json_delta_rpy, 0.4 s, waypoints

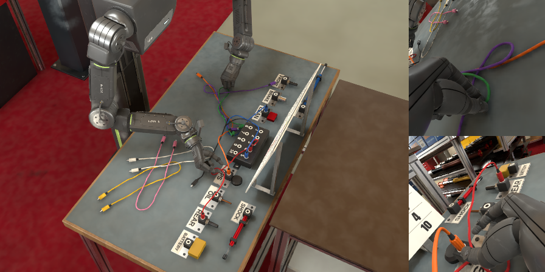R 491 -255 53, 90 17 -40, 17 -99 -4, 11, tips 13 23 104, 13 56 105, 5 36 62, -8 34 55, -18 33 50. L 324 160 13, 0 0 -100, 15 99 0, 0, tips 12 -36 105, 13 -47 107, 5 -37 62, -8 -34 55, -18 -33 50. Base. Camera 902 -1080 1381, -31 54 -78, 89 46 -3

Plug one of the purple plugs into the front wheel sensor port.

{"right": {"position": {"x": 0.0, "y": 0.8, "z": -0.2}, "rotation": {"roll": -0.1, "pitch": 0.0, "yaw": 0.0}, "grip": 0.15, "thumb": {"thumb_x": -0.2, "thumb_y": 0.6, "thumb_z": 0.0}, "index": {"index_x": -0.3, "index_y": 0.5, "index_z": -0.4}, "middle": {"middle_x": -0.1, "middle_y": -0.2, "middle_z": -0.4}, "ring": {"ring_x": -0.1, "ring_y": 0.8, "ring_z": -0.6}, "little": {"little_x": 0.3, "little_y": 0.0, "little_z": -0.8}}, "left": {"position": {"x": 3.9, "y": 44.0, "z": -2.4}, "rotation": {"roll": 0.1, "pitch": 0.1, "yaw": 1.6}, "thumb": {"thumb_x": 2.0, "thumb_y": -17.4, "thumb_z": -7.2}, "index": {"index_x": 4.0, "index_y": 23.4, "index_z": -10.1}, "middle": {"middle_x": 0.0, "middle_y": -0.1, "middle_z": -4.7}, "ring": {"ring_x": 0.0, "ring_y": 0.0, "ring_z": -3.0}, "little": {"little_x": 1.0, "little_y": 0.0, "little_z": -2.0}}, "base": {"forward": -0.1, "left": 0.2, "turn_left": 0.0}}
